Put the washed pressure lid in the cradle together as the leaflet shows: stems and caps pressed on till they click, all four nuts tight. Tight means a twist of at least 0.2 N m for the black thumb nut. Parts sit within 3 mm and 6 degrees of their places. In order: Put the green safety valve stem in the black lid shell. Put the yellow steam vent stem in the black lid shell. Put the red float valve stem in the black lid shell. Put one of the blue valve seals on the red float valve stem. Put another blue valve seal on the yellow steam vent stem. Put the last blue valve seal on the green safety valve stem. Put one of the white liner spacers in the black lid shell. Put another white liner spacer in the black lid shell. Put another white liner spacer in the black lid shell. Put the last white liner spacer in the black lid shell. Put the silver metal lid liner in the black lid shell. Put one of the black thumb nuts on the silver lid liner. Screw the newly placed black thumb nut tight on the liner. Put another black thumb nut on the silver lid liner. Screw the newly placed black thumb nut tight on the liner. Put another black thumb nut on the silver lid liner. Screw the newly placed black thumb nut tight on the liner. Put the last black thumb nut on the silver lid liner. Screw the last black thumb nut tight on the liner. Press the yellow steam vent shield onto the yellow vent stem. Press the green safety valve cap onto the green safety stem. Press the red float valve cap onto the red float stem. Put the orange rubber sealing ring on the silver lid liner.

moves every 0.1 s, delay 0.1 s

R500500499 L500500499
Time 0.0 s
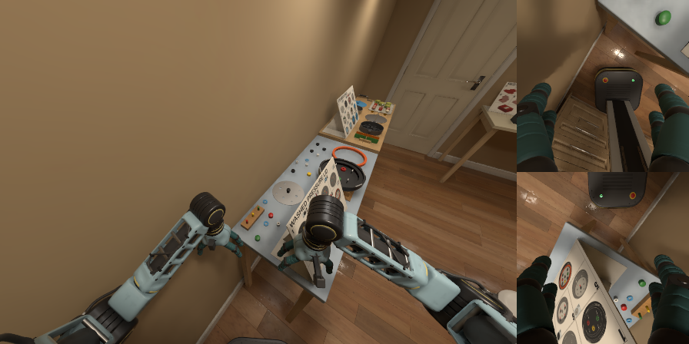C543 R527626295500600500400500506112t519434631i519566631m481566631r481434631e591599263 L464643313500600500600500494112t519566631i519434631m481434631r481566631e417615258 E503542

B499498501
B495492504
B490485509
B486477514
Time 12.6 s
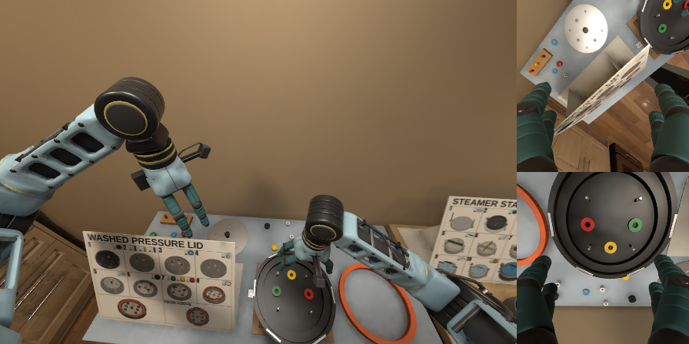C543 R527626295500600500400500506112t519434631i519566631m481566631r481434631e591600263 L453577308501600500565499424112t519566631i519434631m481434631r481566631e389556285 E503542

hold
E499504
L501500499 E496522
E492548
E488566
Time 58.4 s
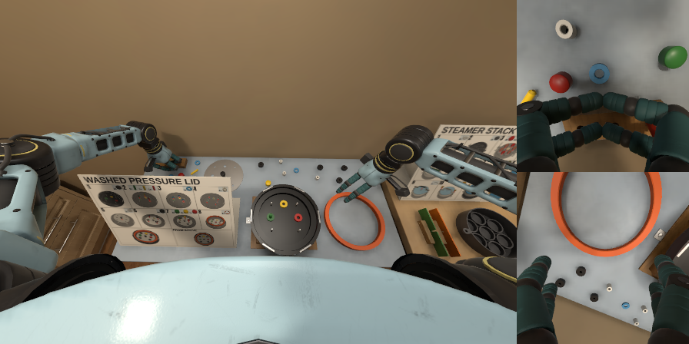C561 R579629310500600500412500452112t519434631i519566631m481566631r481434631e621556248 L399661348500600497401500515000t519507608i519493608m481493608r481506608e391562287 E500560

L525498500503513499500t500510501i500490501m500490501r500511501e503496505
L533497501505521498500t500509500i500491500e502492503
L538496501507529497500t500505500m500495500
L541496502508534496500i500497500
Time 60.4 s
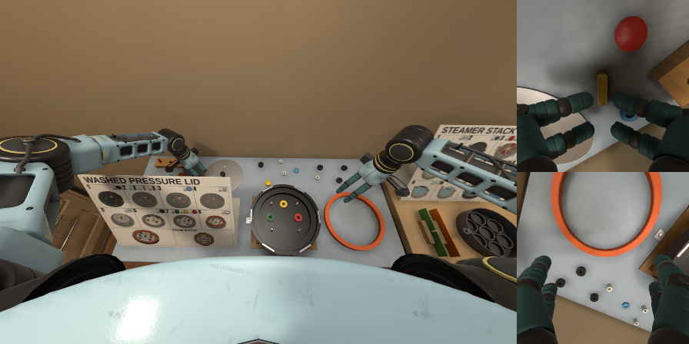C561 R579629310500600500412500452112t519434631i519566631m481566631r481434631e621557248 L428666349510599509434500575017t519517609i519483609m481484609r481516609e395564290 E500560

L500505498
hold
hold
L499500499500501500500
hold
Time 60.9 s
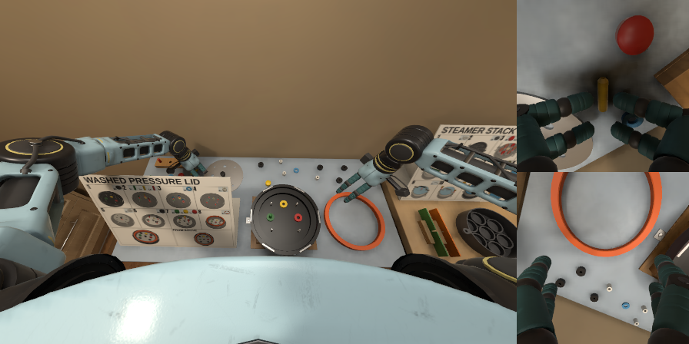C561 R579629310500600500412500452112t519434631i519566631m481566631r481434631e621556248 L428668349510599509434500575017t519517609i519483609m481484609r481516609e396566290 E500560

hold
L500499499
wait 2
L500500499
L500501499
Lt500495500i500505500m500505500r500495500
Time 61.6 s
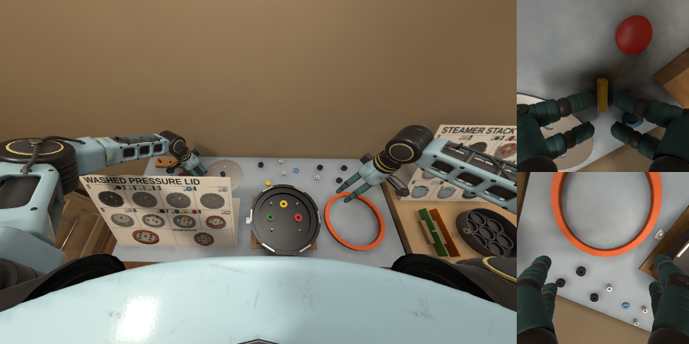C561 R579629310500600500412500452112t519434631i519566631m481566631r481434631e621557248 L428668349510599508435500576017t519517609i519483609m481484609r481516609e396566290 E500560

hold
Lt500495500i500505500m500505500r500495500
Lt500495500i500505500m500505500r500495500
Lt500495500i500505500m500505500r500495500
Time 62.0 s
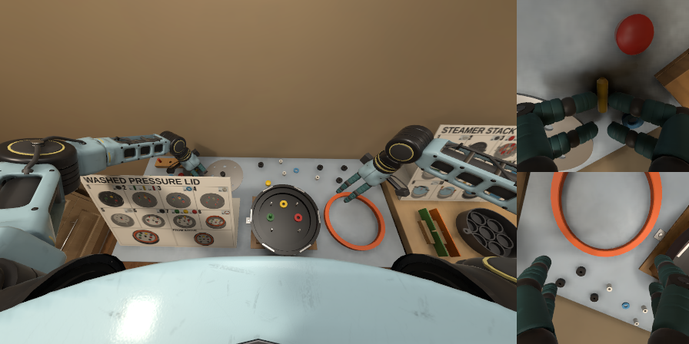C561 R579629310500600500412500452112t519434631i519566631m481566631r481434631e621557248 L428668349510599508435500576008t519512609i519488609m481488609r481512609e396566290 E500560

L499500499t500495500i500505500m500505500r500495500
Lt500501500i500499500m500505500r500495500
Lt500499498i500502498m500501498r500499498
Lm500500498
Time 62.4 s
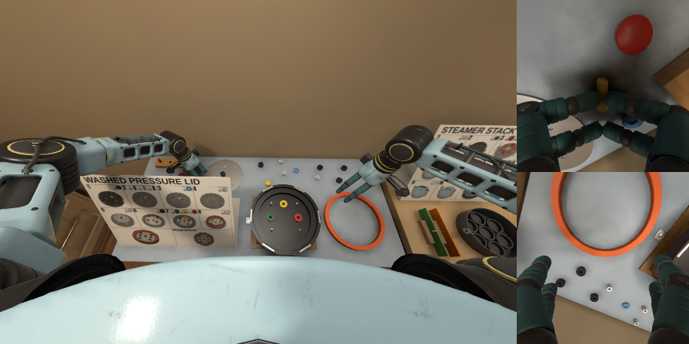C561 R579629310500600500412500452112t519434631i519566631m481566631r481434631e621557248 L428668349510599508434500576003t519509610i519490610m481493609r481507610e396566291 E500560

L500501499t500497499i500504498m500501498r500499498
Li500503499
hold
hold
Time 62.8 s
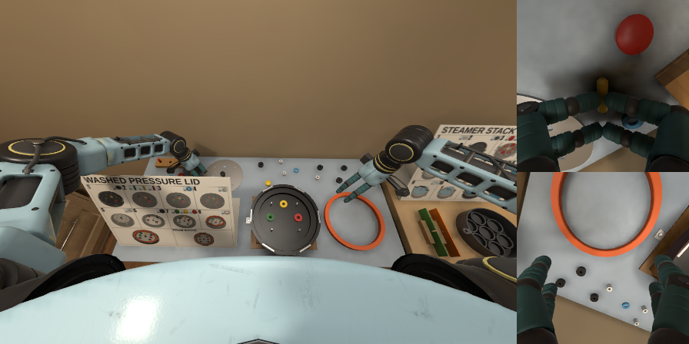C561 R579629310500600500412500452112t519434631i519566631m481566631r481434631e621557248 L428668349510599508434500576002t519508609i519491609m481493608r481507608e396566291 E500560

hold
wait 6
L500499499
hold
hold
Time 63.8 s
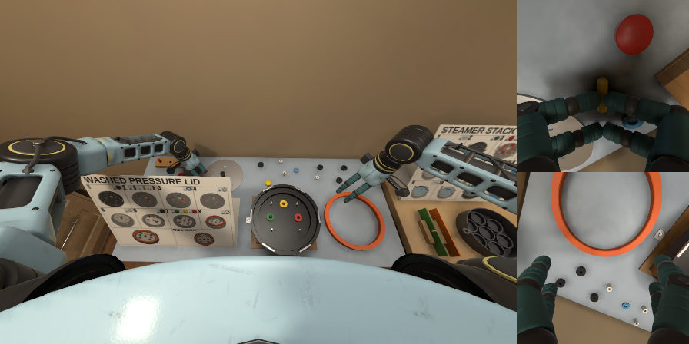C561 R579629310500600500412500452112t519434631i519566631m481566631r481434631e621557248 L428668349510599508435500576002t519508609i519491609m481493608r481507608e396566291 E500560

L499498499
L499497499
L499496498
L499492499
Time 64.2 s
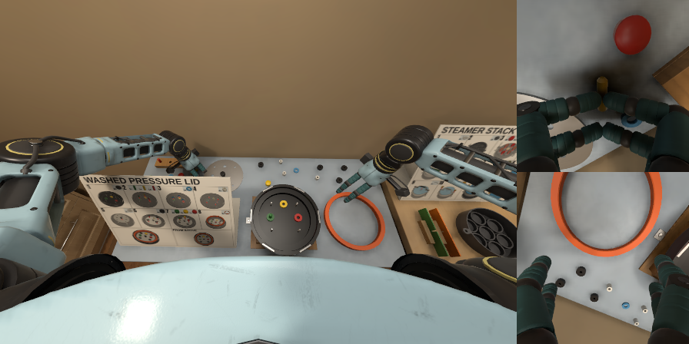C561 R579629310500600500412500452112t519434631i519566631m481566631r481434631e621557248 L427667349510599508434500576000t519508609i519491609m481493608r481507608e396566290 E500560

L498488499500499500500
L494484502500496500500
L488483504500491500500
L483486506500486500500
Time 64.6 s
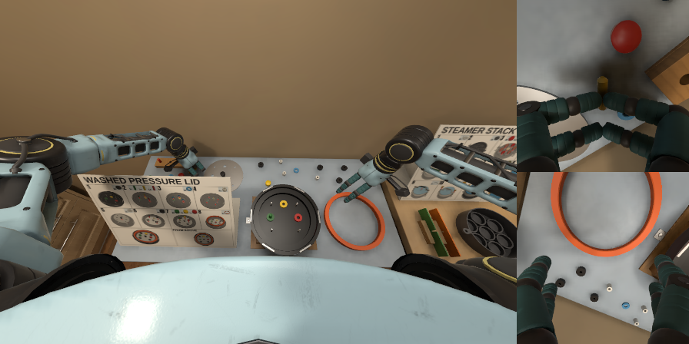C561 R579629310500600500412500452112t519434631i519566631m481566631r481434631e621557248 L426664350509599509432500574000t519508609i519491609m481493608r481507608e394564290 E500560

L479490507500482500500
L478495507500480500500
L478497507500480500500
L479498506500480500500
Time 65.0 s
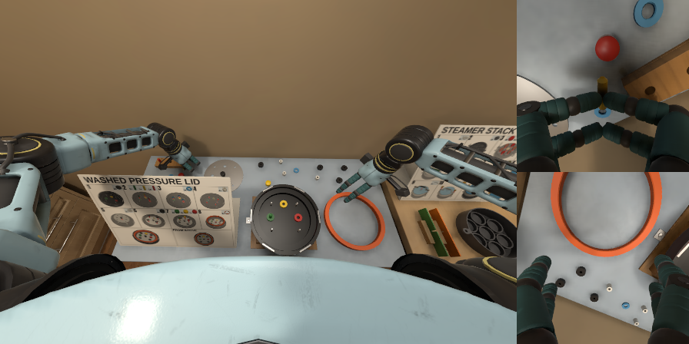C561 R579629310500600500412500452112t519434631i519566631m481566631r481434631e621556248 L419660353507599510418500558000t519508609i519491609m481493608r481507608e392562288 E500560

L478499506500479501500
L477500506500479501500
L475500506501480501500e501500501
L476501507501484500500e503501503
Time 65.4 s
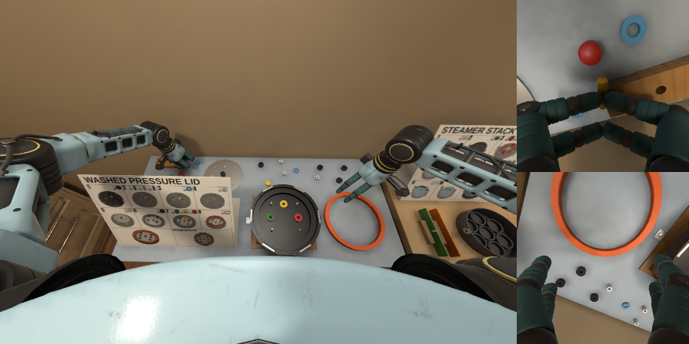C561 R579629310500600500412500452112t519434631i519566631m481566631r481434631e621556248 L412660355504599512407500536000t519508609i519491609m481493608r481507608e391563288 E500560

L477503507501489500500
L483505505500494500500
L489506502
L494506500
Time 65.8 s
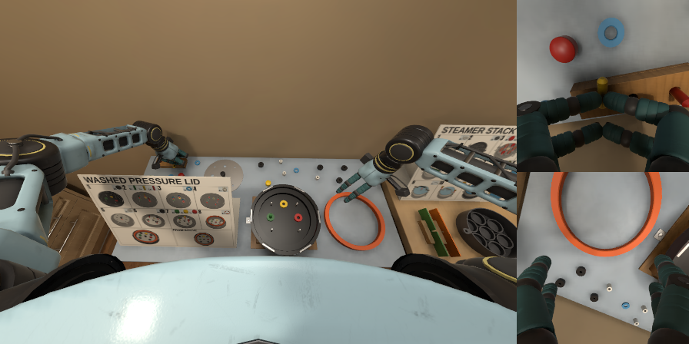C561 R579629310500600500412500452112t519434631i519566631m481566631r481434631e621556248 L404662358503599512403500523000t519508609i519491609m481493608r481507608e392563288 E500560

L497504499
hold
hold
hold
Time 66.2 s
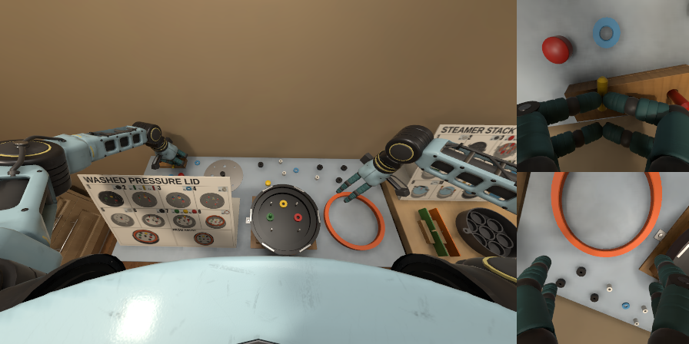C561 R579629310500600500412500452112t519434631i519566631m481566631r481434631e621557248 L403662358502599512403500523000t519508609i519491609m481493608r481507608e393565289 E500560

L499500499
hold
hold
hold
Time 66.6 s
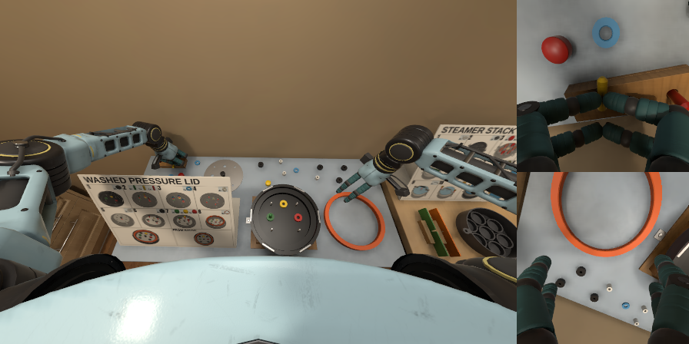C561 R579629310500600500412500452112t519434631i519566631m481566631r481434631e621557248 L403662358502599512403500523000t519508609i519491608m481493608r481507608e393565289 E500560

hold
hold
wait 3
Li500501500m500501500r500499500
Lt500501500i500499500m500499500r500501500
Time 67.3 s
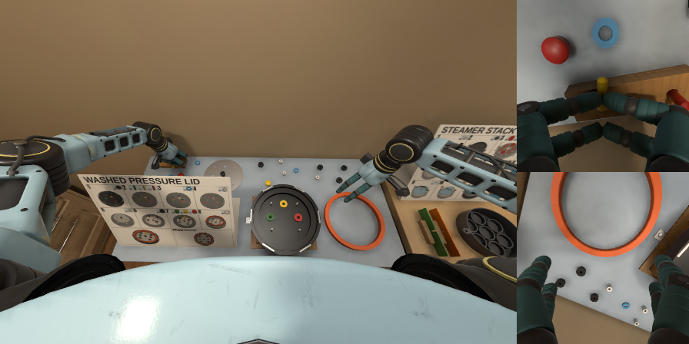C561 R579629310500600500412500452112t519434631i519566631m481566631r481434631e621557248 L403662358502599512403500523000t519508609i519491609m481493608r481507608e393564289 E500560

Lt500503500i500497500m500497500r500503500
Lt500505500i500495500m500495500r500505500
L500499499t500511500i500488500m500489500r500512500
Li500491500
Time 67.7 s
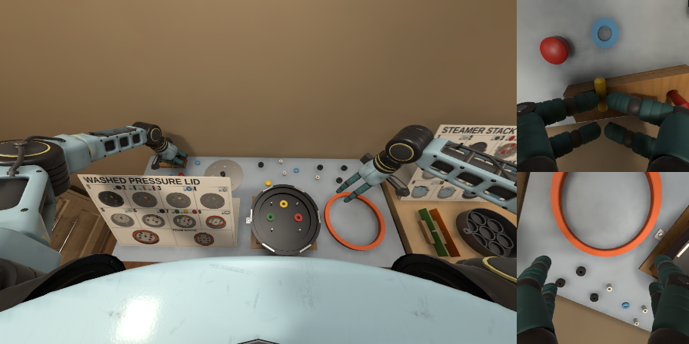C561 R579629310500600500412500452112t519434631i519566631m481566631r481434631e621557248 L403663358502599512403500523008t519511609i519488609m481489608r481510609e393565288 E500560

Lm500492500
hold
Lt500501500
hold
hold
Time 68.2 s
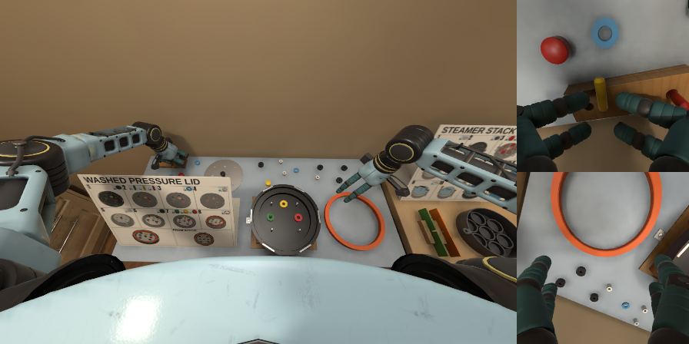C561 R579629310500600500412500452112t519434631i519566631m481566631r481434631e621556248 L403662358502599512403500523023t519519609i519480609m481480608r481520609e393564288 E500560

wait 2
L499500499
L499498499
L499494499
L500488499
L500483499
L501484499
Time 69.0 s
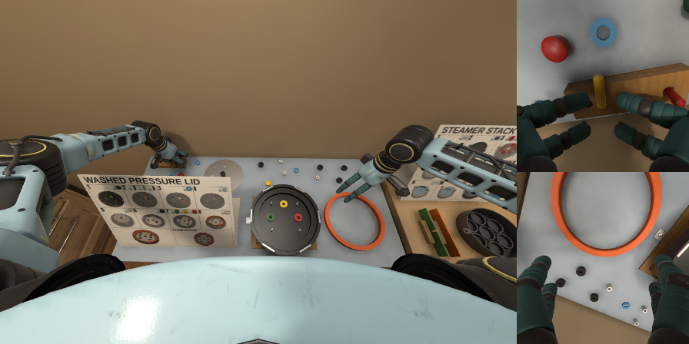C561 R579629310500600500412500452112t519434631i519566631m481566631r481434631e621556248 L403661358502599513403499523024t519520609i519480609m481480609r481520609e392563288 E500560

hold
L500496499
hold
hold
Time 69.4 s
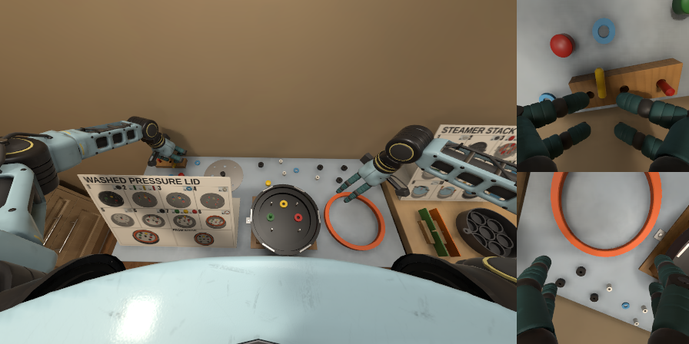C561 R579629310500600500412500452112t519434631i519566631m481566631r481434631e621556248 L403657358502599512403499523024t519520609i519480609m481480609r481520609e391561287 E500560

L499496490502497500500t500501500i500499500r500501500
L498493482504494499500
L498490475506492499500
L498490472506492499500
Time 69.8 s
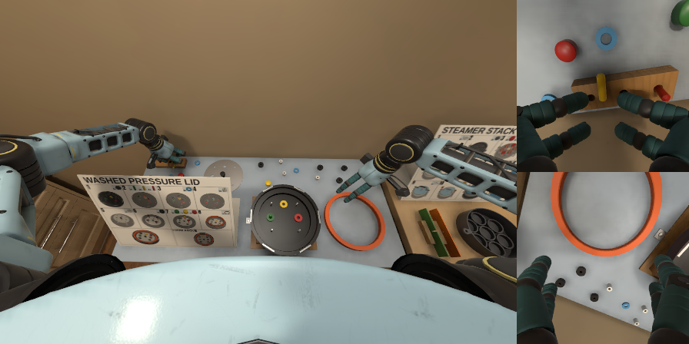C561 R579629310500600500412500452112t519434631i519566631m481566631r481434631e621556247 L403656355502599515402499519026t519521609i519479609m481480609r481521609e387560285 E500560

L498490472506492498500
L498491474505492498500
L499493482
hold
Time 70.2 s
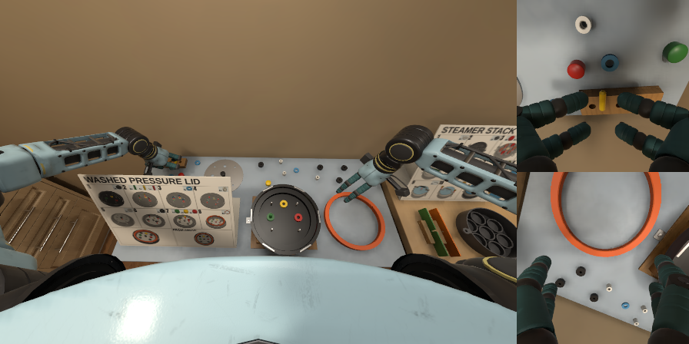C561 R579629310500600500412500452112t519434631i519566631m481566631r481434631e621557248 L402652346502597523400499509026t519521609i519479609m481480609r481521609e379556276 E500560

hold
hold
hold
Li500500501m500499501r500501501
